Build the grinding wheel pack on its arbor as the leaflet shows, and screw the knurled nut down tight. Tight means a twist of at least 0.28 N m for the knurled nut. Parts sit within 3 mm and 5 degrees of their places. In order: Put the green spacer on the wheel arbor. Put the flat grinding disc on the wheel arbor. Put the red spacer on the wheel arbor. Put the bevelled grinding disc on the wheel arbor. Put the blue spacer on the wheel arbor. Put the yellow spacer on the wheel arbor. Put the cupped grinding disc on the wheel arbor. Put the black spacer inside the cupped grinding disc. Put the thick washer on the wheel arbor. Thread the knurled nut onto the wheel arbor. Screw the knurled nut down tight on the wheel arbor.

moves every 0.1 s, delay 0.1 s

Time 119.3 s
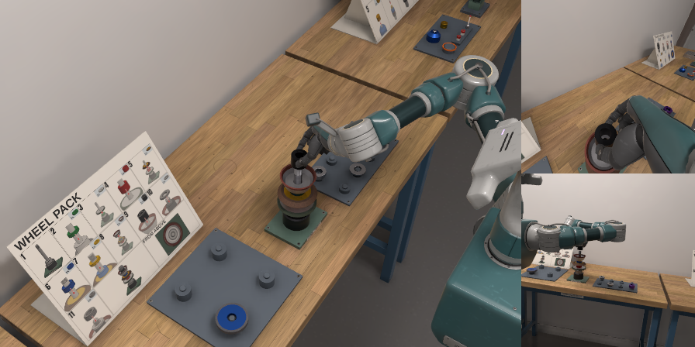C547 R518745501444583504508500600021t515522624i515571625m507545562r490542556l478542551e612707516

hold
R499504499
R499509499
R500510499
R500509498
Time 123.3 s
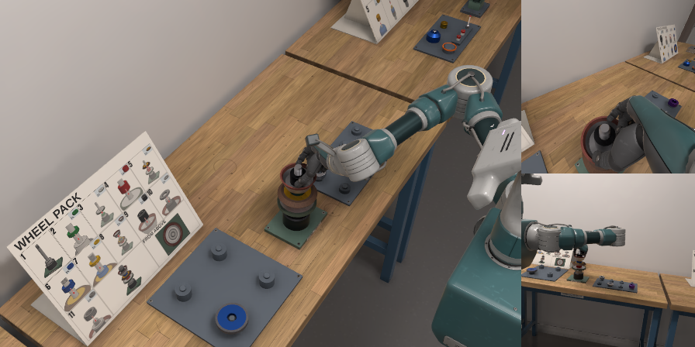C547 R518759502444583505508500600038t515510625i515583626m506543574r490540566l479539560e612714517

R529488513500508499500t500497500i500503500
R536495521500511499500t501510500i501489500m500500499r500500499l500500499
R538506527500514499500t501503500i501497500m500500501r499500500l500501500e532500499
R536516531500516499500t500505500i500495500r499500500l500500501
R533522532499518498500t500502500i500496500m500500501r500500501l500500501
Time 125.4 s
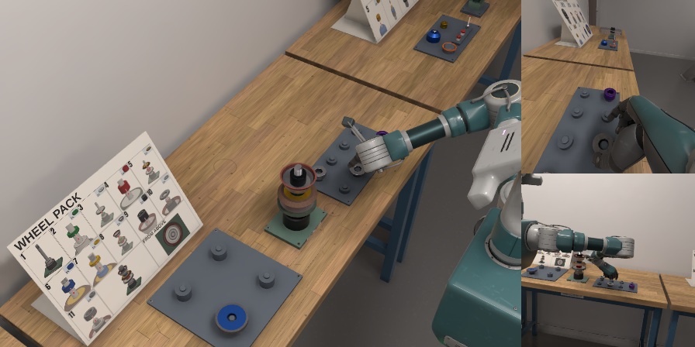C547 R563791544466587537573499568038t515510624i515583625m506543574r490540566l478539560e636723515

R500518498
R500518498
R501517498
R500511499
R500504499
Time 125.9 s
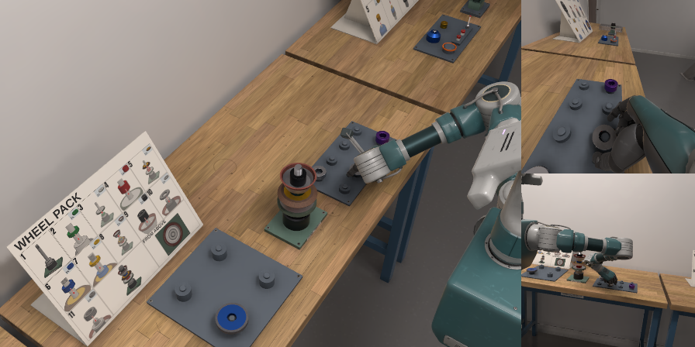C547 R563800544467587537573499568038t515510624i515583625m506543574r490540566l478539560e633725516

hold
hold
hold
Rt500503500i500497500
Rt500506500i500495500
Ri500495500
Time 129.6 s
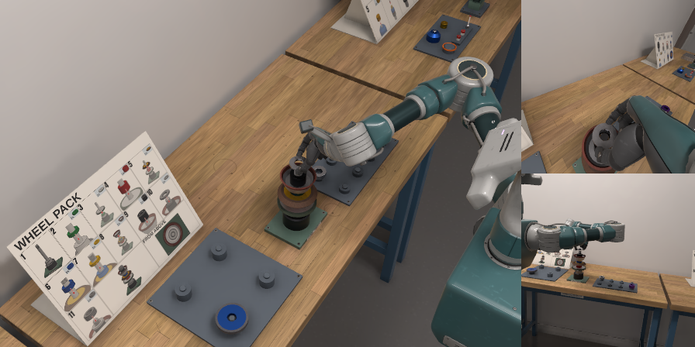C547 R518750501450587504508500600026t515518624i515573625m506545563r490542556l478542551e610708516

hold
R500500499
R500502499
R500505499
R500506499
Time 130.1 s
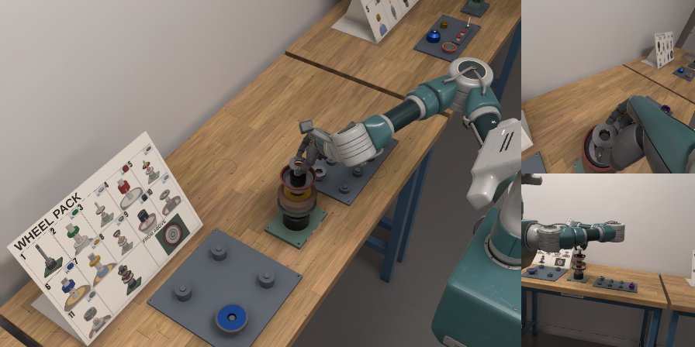C547 R518751501450587504508500600026t515518624i515573625m506545563r490542556l478542551e610708516

R500505498
R500503498
hold
hold
hold
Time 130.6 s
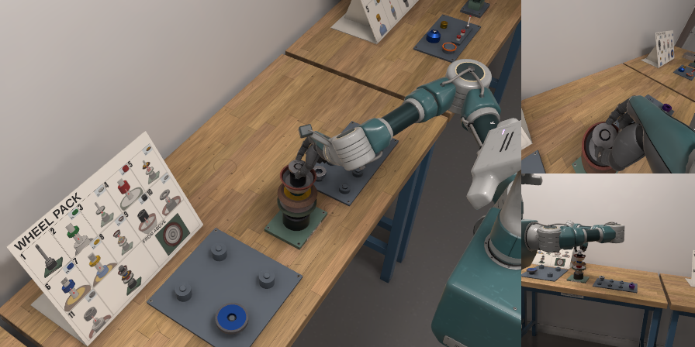C547 R517754501450587504508500600026t515518624i515573625m506545563r490542556l478542551e609709516

R501501499
R501503499
R501505498
R500506498
R500508498
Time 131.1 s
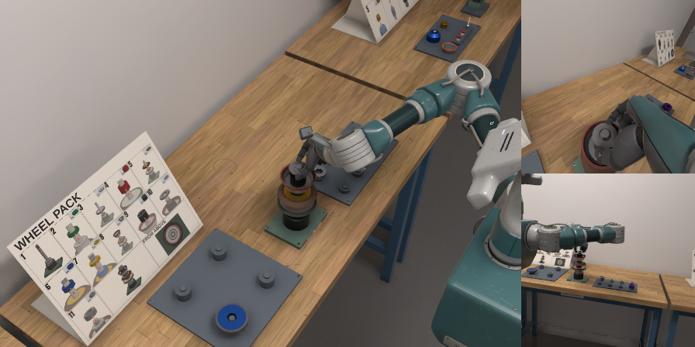C547 R518755501450587504508500600026t515518624i515573625m506545563r490542556l478542551e610710516

R501508499
R501505498
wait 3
Rt501507499i501493499
Rt499500500i500499500
Rt500499500i500501500
Rt500498500i500502500
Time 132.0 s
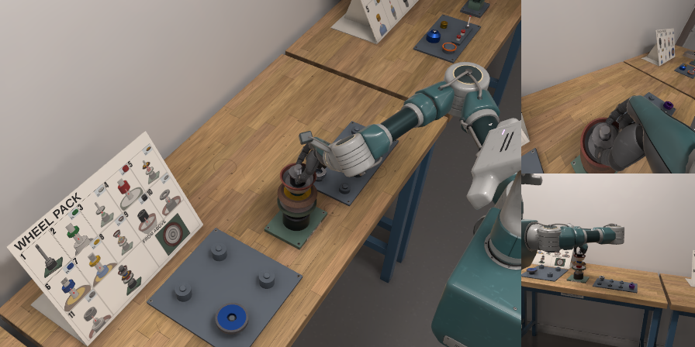C547 R518758501450587504508500600029t514516624i515576625m506545563r490542556l478542551e609711516

Rt500498500i500502500
Rt500497500i500502500
Rt500493500i500508500m500499504r500500503l500499503
Rm500498507r500499503
Ri500506500m500499508r500498507l501498506
Rt501498500m500500507r500499505l501499503
Ri500501500m500500505
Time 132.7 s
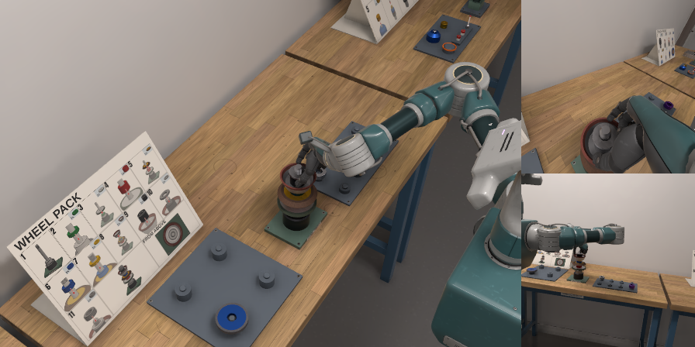C547 R518758501450587504508500600039t514510624i515583625m506543570r490540561l478540555e609711516

Rr500500502l500500502
R501496499r500500502
R503489499
R510485498r500500502l500500501
R521485497
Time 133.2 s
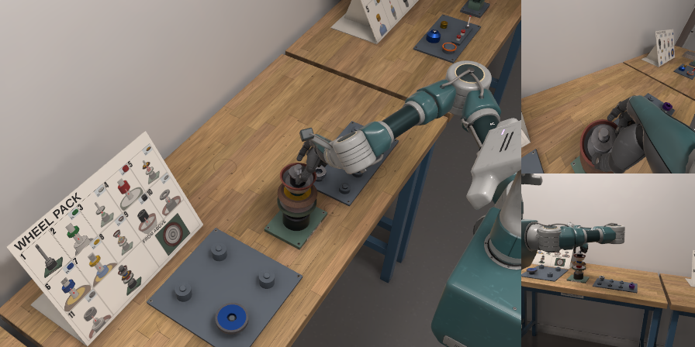C547 R519755502450587504508500600040t515509624i515584625m506543574r490540565l478540558e610711516

R526488497l501500501
R522491497
R514495497
Rl500499501
hold
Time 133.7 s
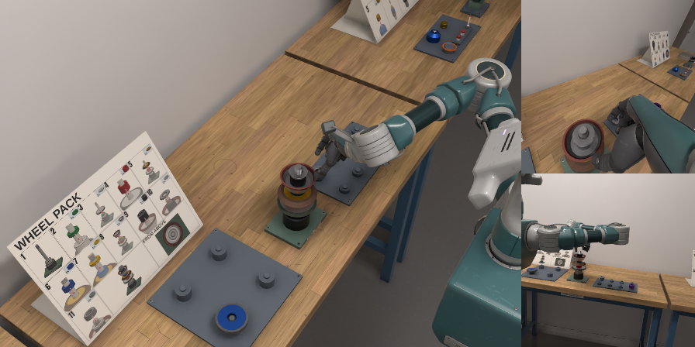C547 R529751501450587504508500600040t515509624i515584625m506543574r490540566l479540559e620709517

hold
hold
Ri500502500m500500501
Rt500495501i502507501m499501512
Rt500488501i505514501m498514535
Rt500482499i507518499m499537547
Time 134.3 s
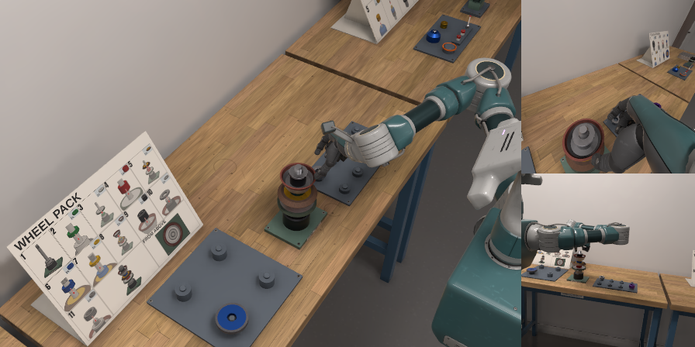C547 R529751501450587504508500600045t515506625i516589626m506543581r490540566l478539560e620709517

Rt500484498i506512499m501558538
Ri504508498m502545517
Rm502528502
Rm500512499
Rm500507500
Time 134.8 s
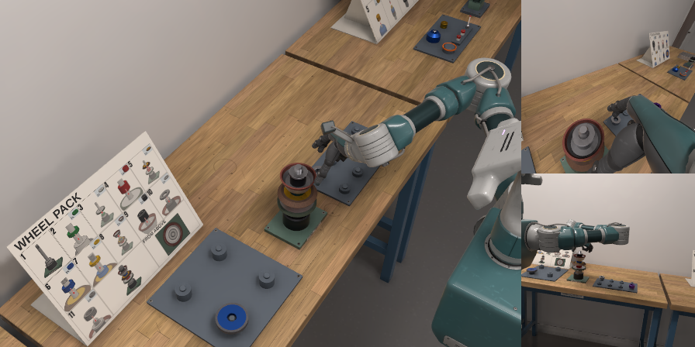C547 R529751501450587504508500600096t515488623i523604625m507601625r490540566l478539560e620709517

R503501501500499499500t500505501i500494500m500491500
R506503506501497498500t500511501i500489500m500488500
R508507513502493497500t500515501i500488500m500488500
R508513520503489495500t500513500i501489500m500490500
R506516524503487494500t500512500i501488500m500488500
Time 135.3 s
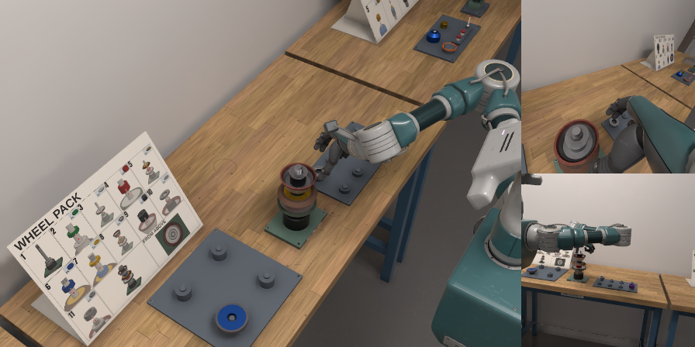C547 R531753505453588502500498600077t515500624i523593625m506593625r490540566l478539560e625710517

R503517524503486493500t500503500i500497500m500498500
R501516522504485492500t500509500i500495500m500496500r500500499l501500499
R501515520504484493500t500505500i500497500m500496500r501500500l501500500
R501515519504484493500i500496500m500496500
R501515518504485493500t500510499i499493500m500493499r500500498l500501498e510501498
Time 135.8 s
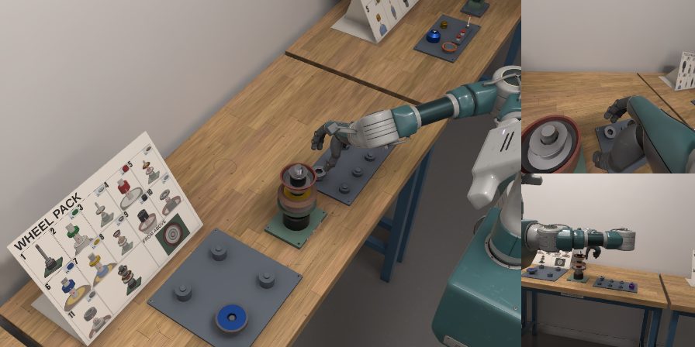C547 R533763518467594496471494596056t515512624i524583625m506583625r490540566l479539559e636714515

R500515518504485493500t500501500i500499500m500499500r499500500l500501500e507500499
R499515517504485493500t500499500l500500501e504501499
R500516517504485492500l500500501e502502500
R500516517504484492500t500497500r500500501e499502500
R500517517504484493500e497501500
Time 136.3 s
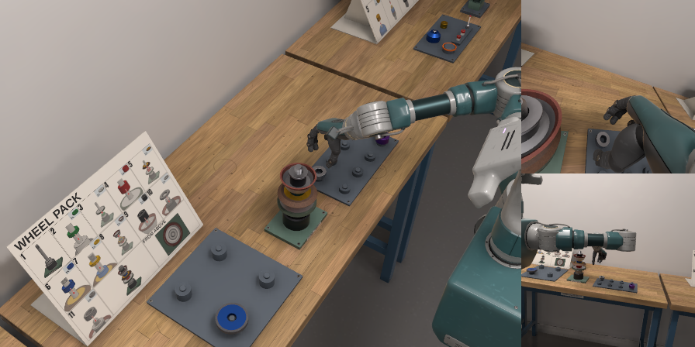C547 R534772528483598495444494583053t515513624i524581625m506581625r490540566l479539559e639714515

R499520517504485493500
R499521517504486493500
R500523517503486493500
R500523514503488494500
R500520508502492496500
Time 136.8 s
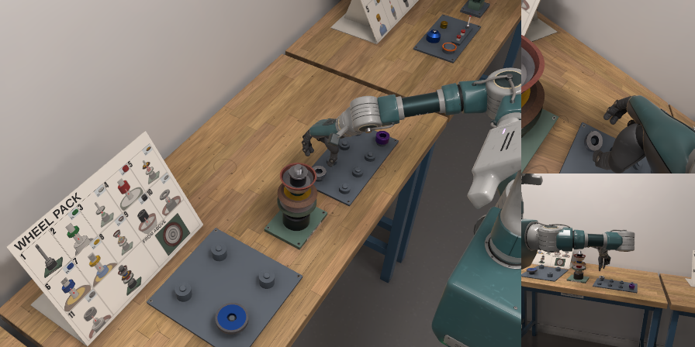C547 R534784539498600498423499564054t515512624i524581625m506581625r490540566l479540559e635715516

R500513503501496498500
R500505499501498500500
hold
hold
hold
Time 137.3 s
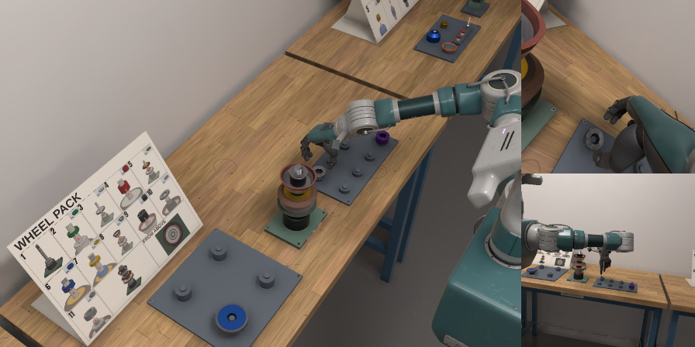C547 R534789540500600500419500559054t515512624i524581625m506581625r490540566l479540559e633717516

R500505499
R501512498
R501518498
R501520498
R500518498
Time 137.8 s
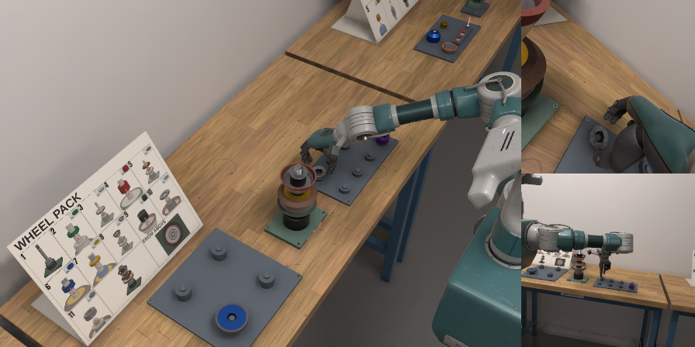C547 R534795540500600500419500559054t515512624i524581625m506581625r490540566l479540559e632718516

R500514499
R500507498
hold
R501499498
hold
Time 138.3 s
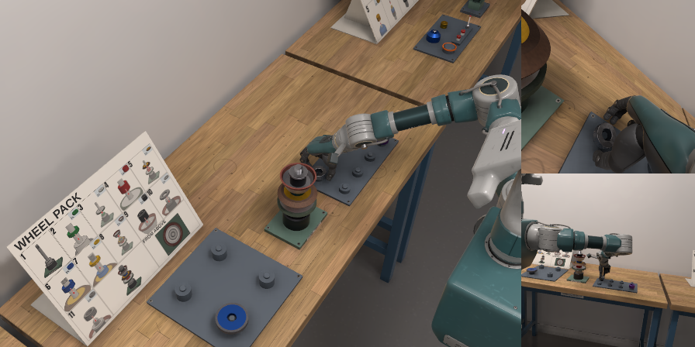C547 R534800540500600500419500559054t515512624i524581625m506581625r490540566l479540559e630721516

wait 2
Rt500506500i500495500m500495500
hold
Ri500495500m500495500
Rt500504500i500495500m500495500
Rt500503500i500495500m500495500
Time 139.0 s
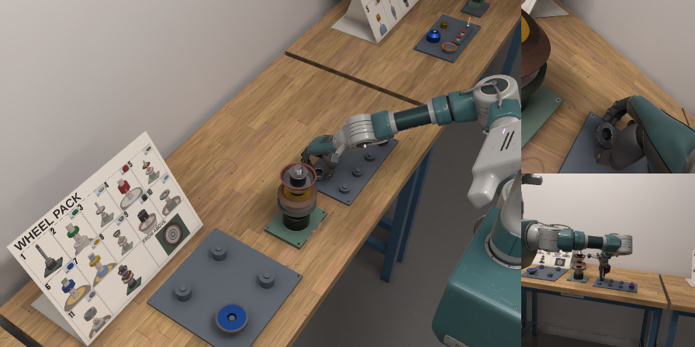C547 R534800540500600500419500559044t515517624i524576625m506577625r490540566l479540559e631721516

Rt500503500i500495500m500495500
Rt500504500i500495500m500495500
Rt500499500i500495500m500495500
Rt500504499i500498499m500498499
Rt501511498i499497499m500496498r500500497l500500498
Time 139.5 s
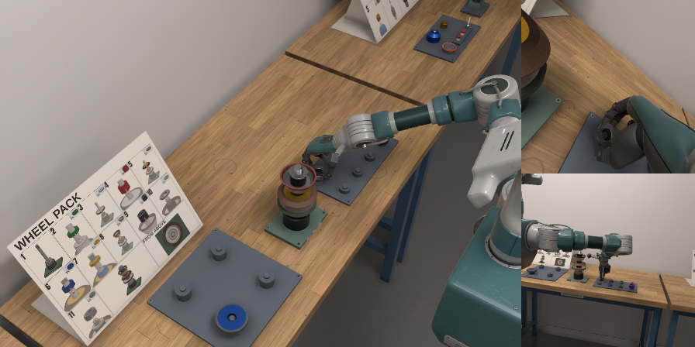C547 R534800540500600500419500559036t515519624i524570626m506570626r490540566l479540559e631721516

Rt501519496i499495498m500495497
Ri499493499m500493498r500500497l501500497
Rt501514497r500500497
Rt501511498i499494499m500493498r500500497l501501498
Rl501500498
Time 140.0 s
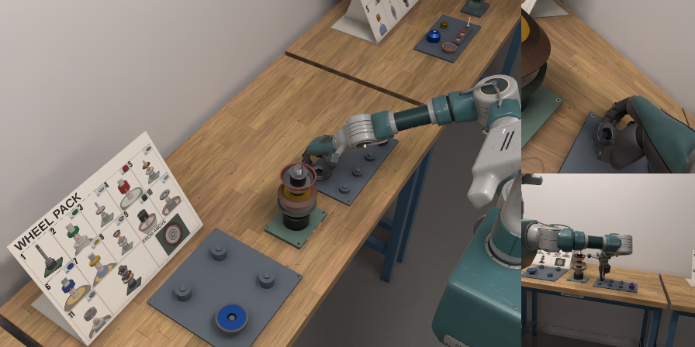C547 R534800540500600500419500559034t515522624i524570625m506571625r490540562l479540556e631721516

Rr500500497l500500498
Rl500500498
R500498498e499497500
R500493498r500501498l500501498e499492500
R500486499e499487500
R500480499e498480500
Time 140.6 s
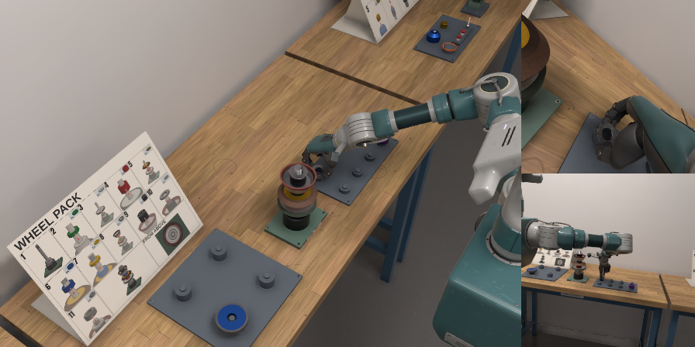C547 R534798540500600500419500559034t515521624i524570625m507571625r490540558l478541553e630719516

R500475498t501512498r500501498l500501499e498475500
R500471498t501514497i499493498l500501499e500473500
R500467498t501516497i499492498m499492498r500501499e501474500
R501471499t501517496r500502499e501476500
R501477499e499478500
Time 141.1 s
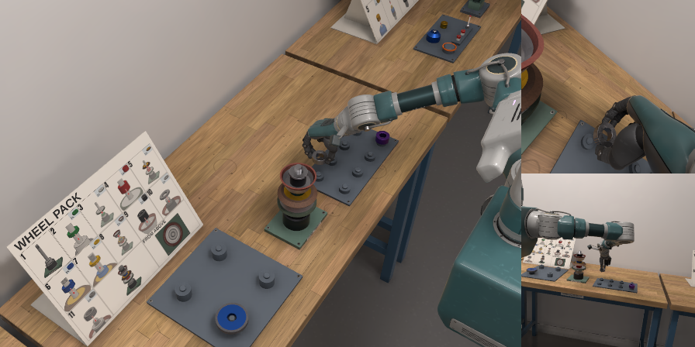C547 R534783540500600500419500559034t515521624i524570625m506570625r490542556l478542551e631706516

R500478499e499479500
R500477498e499478500
R500477498e499478500
R500477498e499478500
R500476498e499478500
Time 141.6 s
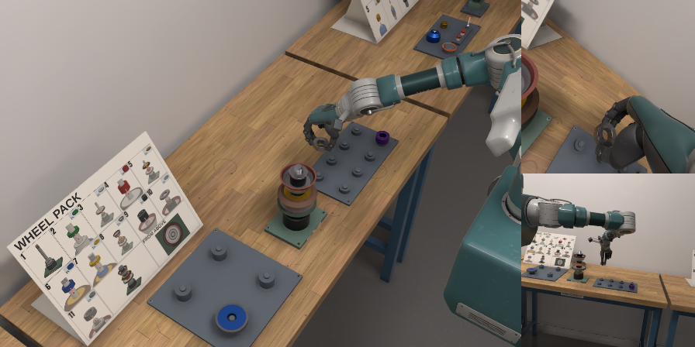C547 R534772541500600500419500559034t515522624i524570625m506570625r490543556l478542551e631694516

R500478498e499478500
R501483498e498480500
R501490498e499488500
Re500496500
hold
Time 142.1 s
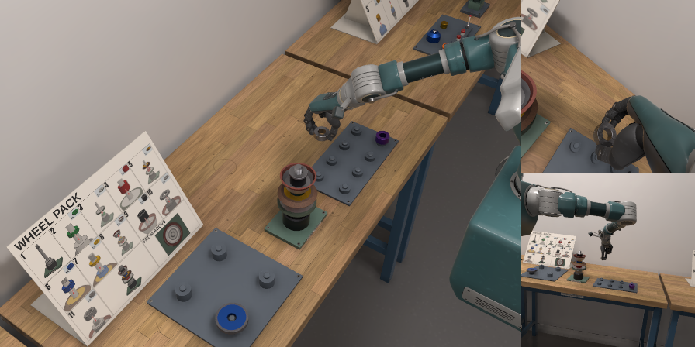C547 R534763540500600500419500559034t515522624i524570625m506570625r490543556l478542551e630683516

hold
hold
R498494493500499500500
R495489487500497500500
R491485478500493500500
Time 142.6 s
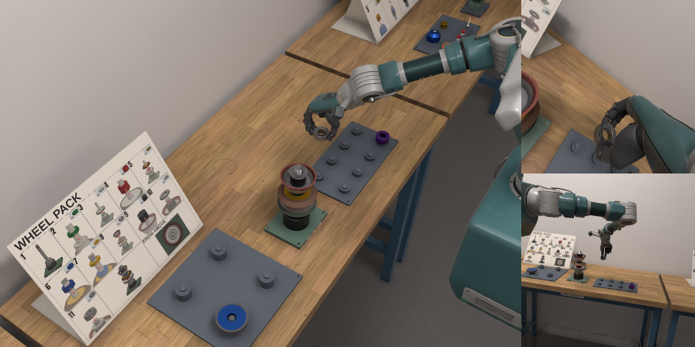C547 R534762539500600500418500558034t515522624i524570625m506570625r490543556l478542551e630683516

R488482470500489500500
R486480465500486500500
R485481464500484500500
R485483464500484500500
R486484464500484500500
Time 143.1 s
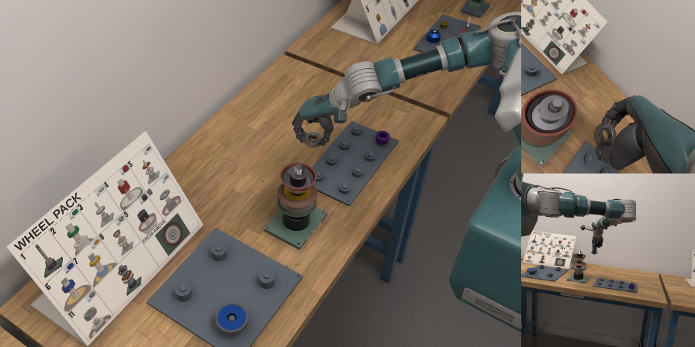C547 R526753523500600500407500537034t515522624i524570625m506570625r490543556l478542551e628680517

R485484463500484500500
R484485462500485500500e483490500
R486489465500488500500
R489493472500492500500
R494501483499495500500
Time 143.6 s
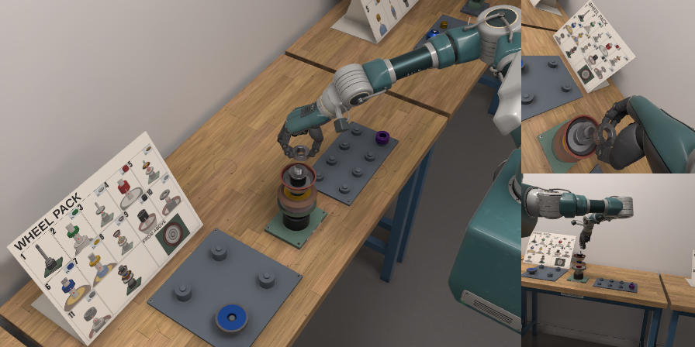C547 R518746504500600501401500511034t515522624i524570625m506570625r490543556l478542551e621676517

R498507491
hold
R500501498
hold
hold
R501504497
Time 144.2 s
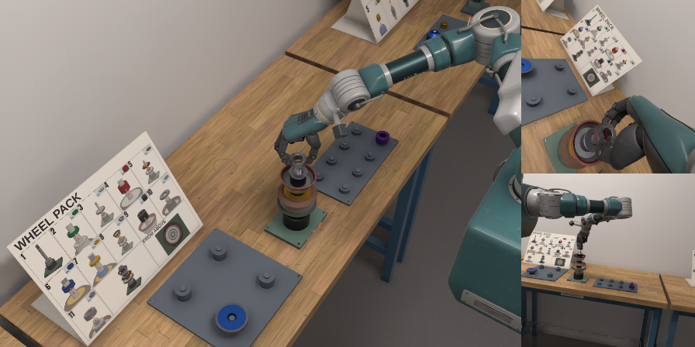C547 R516748501500600500400500508034t515522624i524570625m506570625r490543556l478542551e618677517

R502509497
R501510498
R500509499
R500508498
R501507498
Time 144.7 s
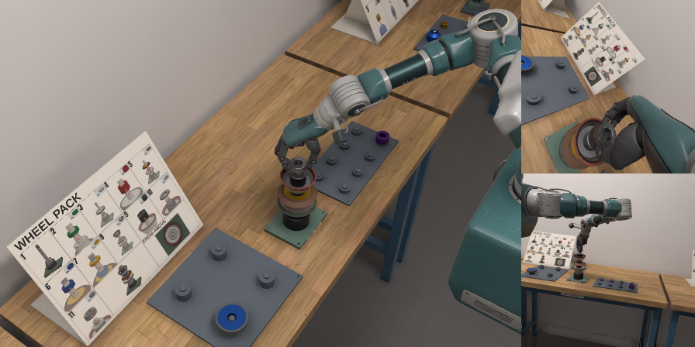C547 R517752501500600500400500508034t515522624i524570625m506570625r490543556l478542551e617679517

R500504498501502500500
R500501498501505500500
R500501498500512500500
R500501498500521499500
R501501498500534499500
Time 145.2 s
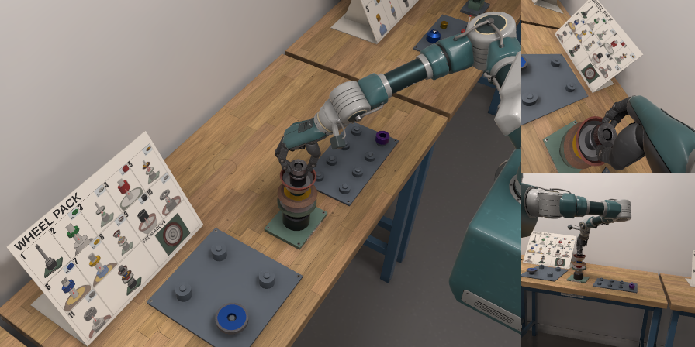C547 R517754501500600500402500517034t514521624i524569625m506570625r490543556l478542551e617680517

R501501498500546500500
R500501498501552500500t503516497m500491497
R500501498501554499500
R500501498501555499500
R501501498501555500500
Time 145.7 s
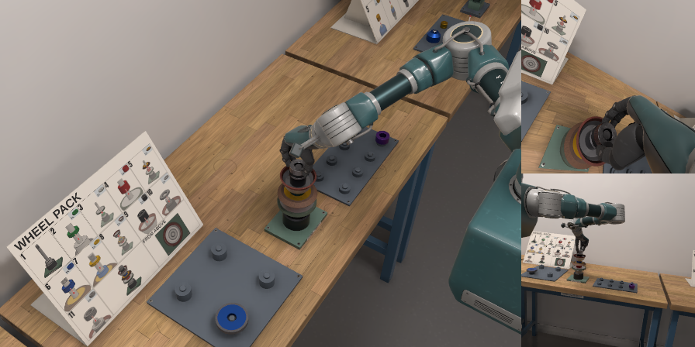C547 R517754501500600500446500584034t514521624i524569625m506570625r490543556l478542551e603685515

R501501498501554500500
R501501497500554499500e457502482
R501501497500554499500e458486481
R501501497500554499500e461477480
R501501497500555499500
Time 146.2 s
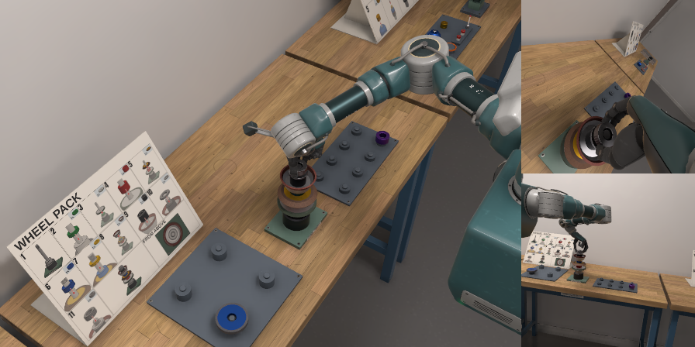C547 R517754501499600500543500590033t514522624i524570625m506571625r490543556l478542551e580686507

R501500497500555499500
R500500498500554499500
R500500498500554500500e481484487
R500500497500555500500e486478490
R500500497500555500500
